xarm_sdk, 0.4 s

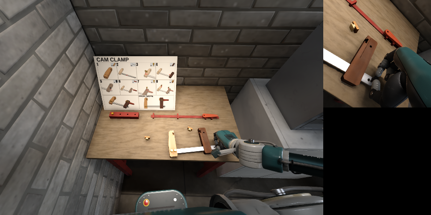R 320 -291 37, -4 -1 -100, 100 -1 -4, 1, tips 18 34 106, 19 57 108, 6 44 67, -10 42 60, -21 41 54. Base. Head -5 55. Camera 123 -11 675, 57 -4 -82, -8 -100 0
arm.set_servo_cartesian([320.0, -290.9, 37.1, -177.6, 0.4, 89.6])
arm.set_gripper_position(11)
arm.move_thumb(17.7, 33.9, 106.3)
arm.move_index(18.9, 56.8, 108.3)
arm.move_middle(6.1, 43.6, 67.1)
arm.move_ring(-10.2, 41.6, 59.6)
arm.move_little(-21.3, 40.7, 53.8)
base.move(0.0, 0.0, 0.0)
head.move(-4.7, 55.2)

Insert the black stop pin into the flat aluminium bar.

arm.set_servo_cartesian([321.4, -289.7, 36.2, -180.2, -0.5, 89.6])
arm.set_gripper_position(0)
arm.move_thumb(17.6, 36.2, 104.7)
arm.move_index(19.4, 53.4, 106.3)
arm.move_middle(6.1, 43.6, 67.3)
arm.move_ring(-10.4, 41.9, 58.9)
arm.move_little(-21.0, 40.8, 53.4)
base.move(-0.1, 0.0, 0.0)
